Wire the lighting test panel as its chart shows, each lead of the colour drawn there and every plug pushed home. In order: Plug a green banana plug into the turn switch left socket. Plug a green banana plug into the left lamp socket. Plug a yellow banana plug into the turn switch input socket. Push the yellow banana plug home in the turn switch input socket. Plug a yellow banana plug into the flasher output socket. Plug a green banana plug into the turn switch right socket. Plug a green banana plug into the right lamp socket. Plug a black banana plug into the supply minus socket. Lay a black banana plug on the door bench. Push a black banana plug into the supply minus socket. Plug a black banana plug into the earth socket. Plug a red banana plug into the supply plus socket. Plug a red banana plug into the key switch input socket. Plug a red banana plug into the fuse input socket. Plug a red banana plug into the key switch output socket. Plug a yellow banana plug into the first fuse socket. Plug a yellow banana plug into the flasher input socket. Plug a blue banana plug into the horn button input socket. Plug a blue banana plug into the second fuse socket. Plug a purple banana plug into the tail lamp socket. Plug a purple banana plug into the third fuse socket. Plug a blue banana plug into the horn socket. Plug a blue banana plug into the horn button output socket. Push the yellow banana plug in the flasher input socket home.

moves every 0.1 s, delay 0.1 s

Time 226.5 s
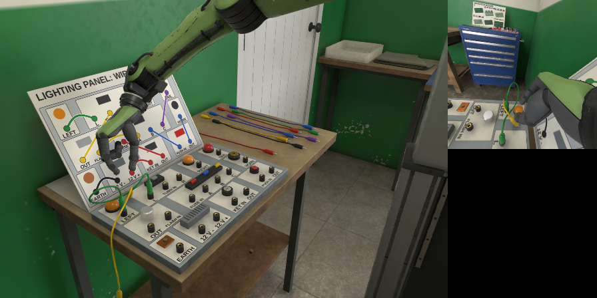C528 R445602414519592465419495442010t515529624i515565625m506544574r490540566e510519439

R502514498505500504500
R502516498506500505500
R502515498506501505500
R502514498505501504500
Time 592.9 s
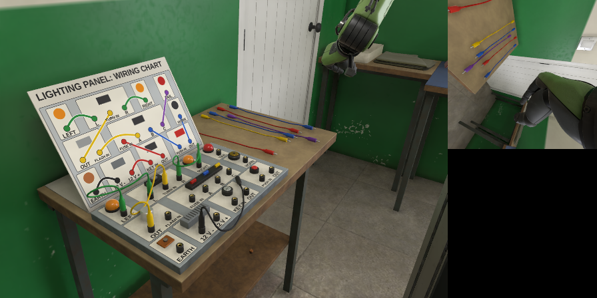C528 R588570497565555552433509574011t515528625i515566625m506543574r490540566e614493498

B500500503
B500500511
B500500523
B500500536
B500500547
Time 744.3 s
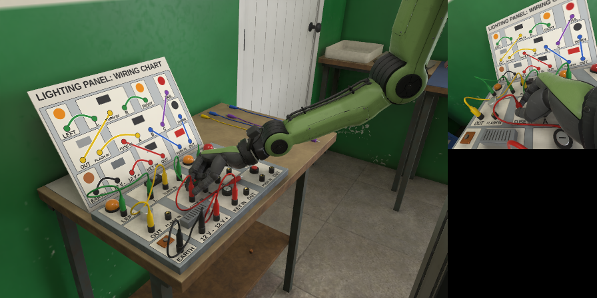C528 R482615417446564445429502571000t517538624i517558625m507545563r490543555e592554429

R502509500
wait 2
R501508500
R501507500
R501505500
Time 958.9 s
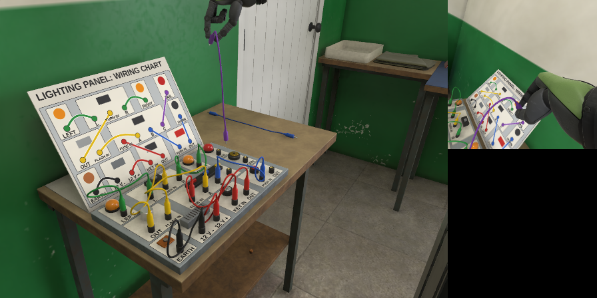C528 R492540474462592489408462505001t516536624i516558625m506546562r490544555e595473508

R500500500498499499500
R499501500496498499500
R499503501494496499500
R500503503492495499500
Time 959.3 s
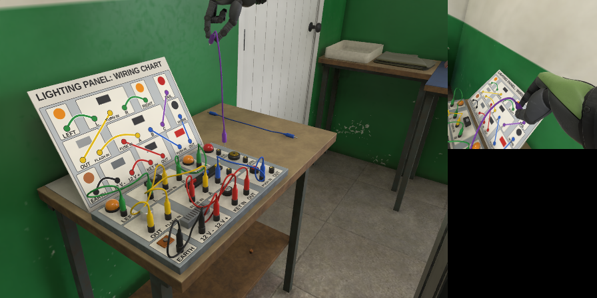C528 R492540474463592485407463505001t516535624i516558625m506546562r490544555e595472508

R502503505489493498500
R504504507488492496500
R507505510488493495500
R510505511488493495500t502513496i502488496
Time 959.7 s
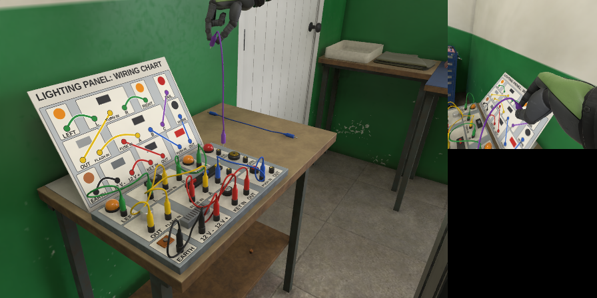C528 R494541475468589469406467501001t516535624i516558625m506546562r490544555e595472508

R514505514487493494500
R517504516488494492500t501511496i501490496
R518503518489495492500
R518504517490496492500t501514495i502486495
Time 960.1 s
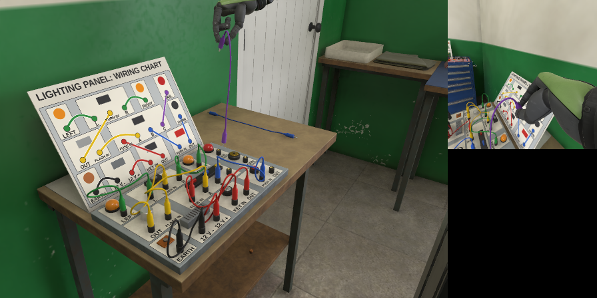C528 R500543480480584450403475497001t516536624i516558625m506546562r490544555e594472508

R518503516491498491500t501511496i502489496
R518503516491498491500
R519502515492499491500
R519503514493499491500
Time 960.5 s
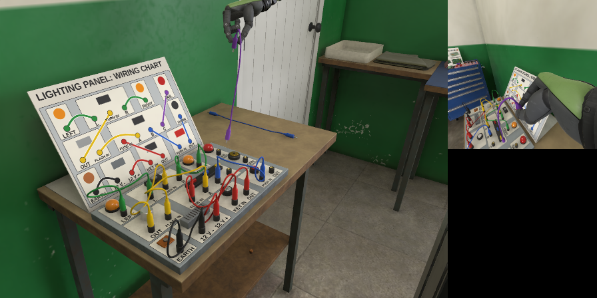C528 R508544487492578438401486496001t516536623i516558625m506546562r490544555e594472508

R519503513495499492500
R519504512496499493500
R518504511496499495500
R518505510497498496500
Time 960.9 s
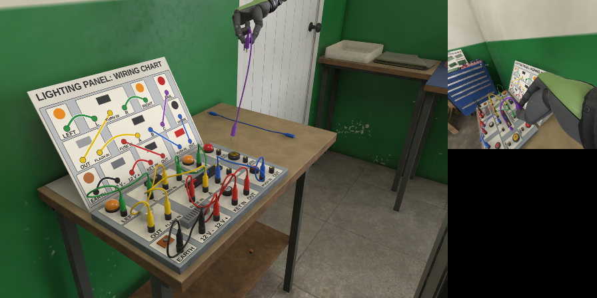C528 R516545493501572431400498496001t516536623i516558625m506546562r490544555e594471508

R518505510499497497500
R518505509500496497500
R518505508500496498500
R518505508500496500500
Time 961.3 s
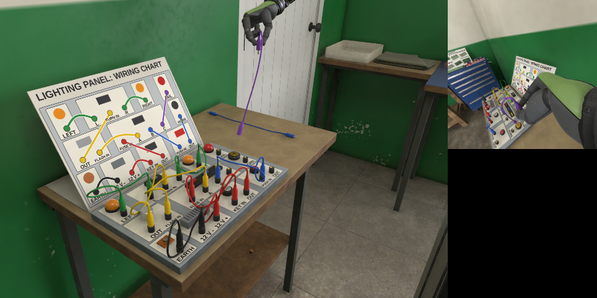C528 R525548497507570429400502492001t516536623i516558625m506546562r490544555e594472508

R516504507500496501500
R514503506501496500500
R511503505501497500500
R508502503501497501500
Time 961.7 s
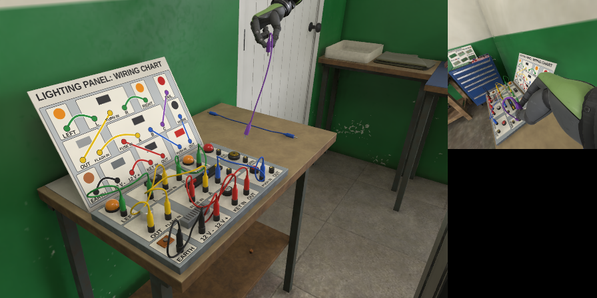C528 R532550500511571430401502487001t516536623i516558625m506546562r490544555e596473508

R506501502
R504501501500499500500
hold
R501500500
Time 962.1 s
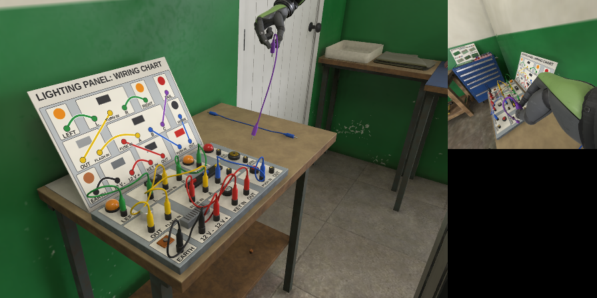C528 R535550502512572431401502484001t516536623i516558625m506546562r490544555e596474508

hold
hold
hold
hold
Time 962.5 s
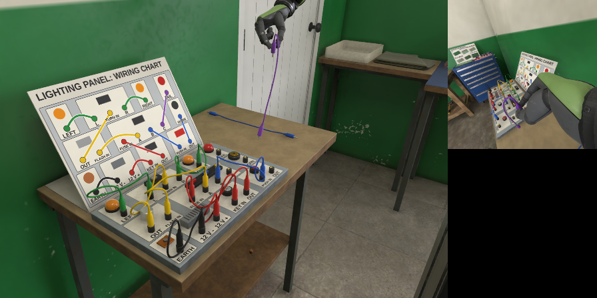C528 R535550502512571431401502484001t516536623i516558625m506546562r490544555e596474508

hold
hold
hold
hold
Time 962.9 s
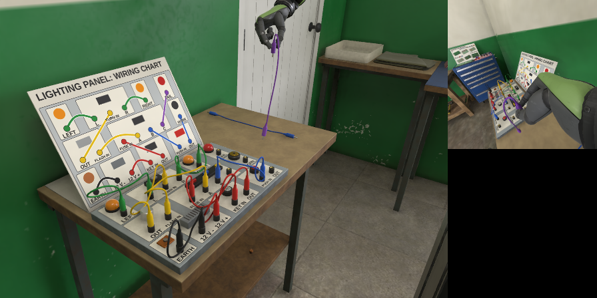C528 R535550502512571431401502484001t516536623i516558625m506546562r490544555e596474508

hold
hold
hold
hold
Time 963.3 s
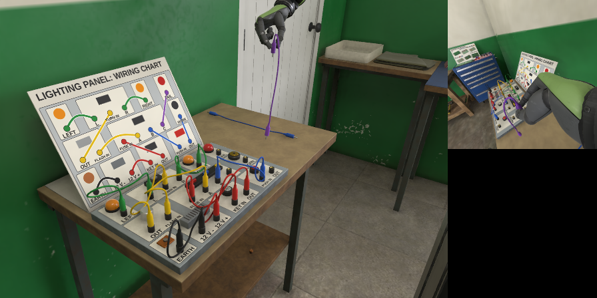C528 R535550502512571431401502484001t516536623i516558625m506546562r490544555e596474508

hold
hold
hold
hold
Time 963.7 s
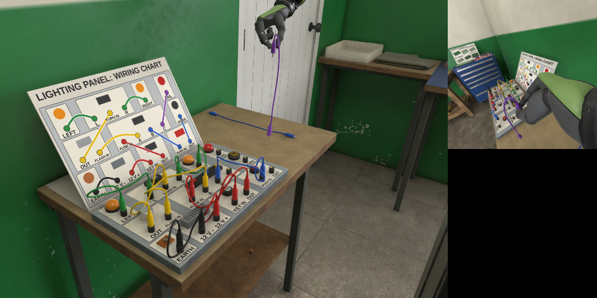C528 R535550502512571431401502484001t516536623i516558625m506546562r490544555e596474508

hold
hold
hold
hold
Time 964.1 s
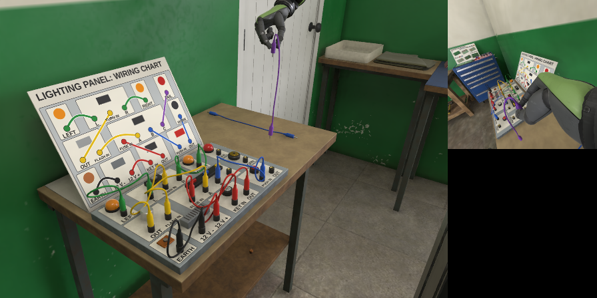C528 R535550502512571431401502484001t516536623i516558625m506546562r490544555e596474508

hold
hold
hold
hold
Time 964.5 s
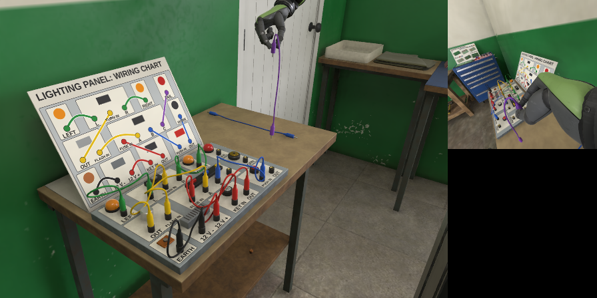C528 R535550502512571431401502484001t516536623i516558625m506546562r490544555e596474508

hold
hold
hold
hold
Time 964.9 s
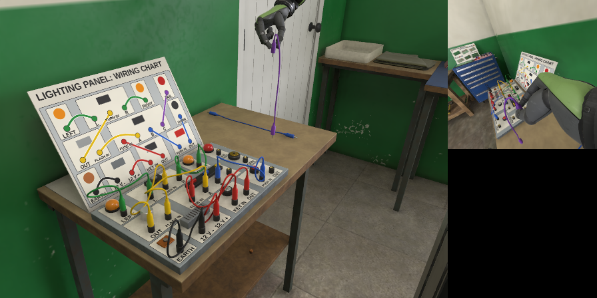C528 R535550502512571431401502484001t516536623i516558625m506546562r490544555e596474508

hold
hold
hold
hold
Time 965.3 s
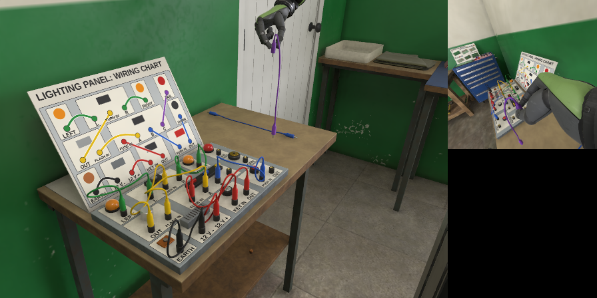C528 R535550502512571431401502484001t516536623i516558625m506546562r490544555e596474508

hold
hold
hold
hold
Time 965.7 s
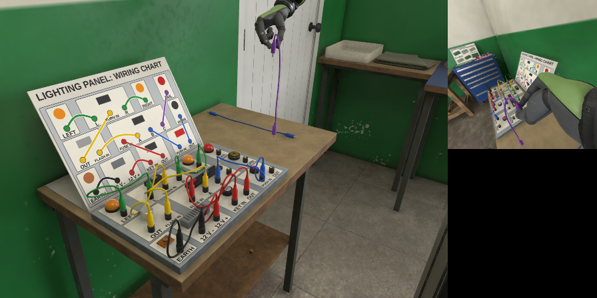C528 R535550502512571431401502484001t516536623i516558625m506546562r490544555e596474508

hold
hold
hold
hold
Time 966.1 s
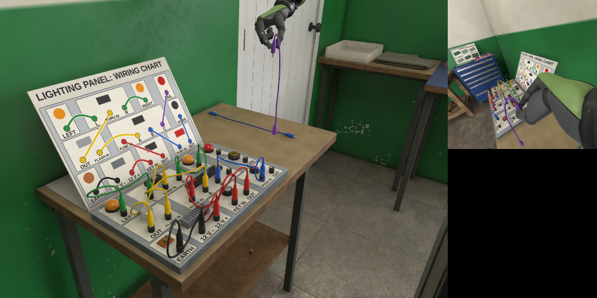C528 R535550502512571431401502484001t516536623i516558625m506546562r490544555e596474508

hold
hold
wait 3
R501501501
R501503501501501500500
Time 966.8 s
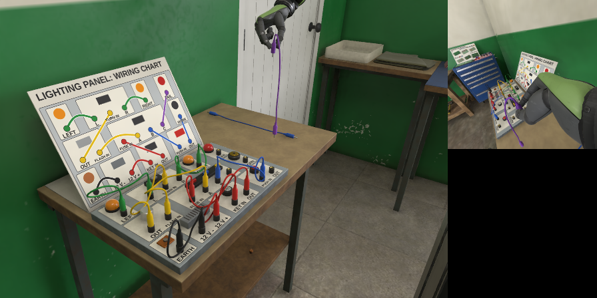C528 R535550502512571431401502484001t516536623i516558625m506546562r490544555e596474508

R502506502501502500500
R503508502501503499500
R504508503501503499500
R504508503501502499500
